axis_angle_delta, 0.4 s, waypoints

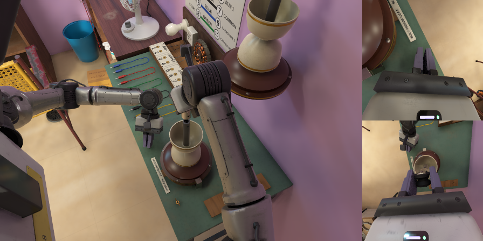R 481 102 372, 0 47 -88, 100 0 0, 31. L 378 226 41, -39 -55 -73, -81 58 0, 5. Base. Camera 309 -250 866, 23 52 -83, 90 -43 -2

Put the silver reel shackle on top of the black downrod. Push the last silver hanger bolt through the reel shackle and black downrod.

right position: 0.0 0.1 -0.7; rotation: 0.61 0.35 0.71 0.1; gripper: 0.0
left position: 0.0 0.0 -0.1; rotation: 0.85 -0.52 -0.10 0.1; gripper: 0.0
base: 0.0 0.0 0.0
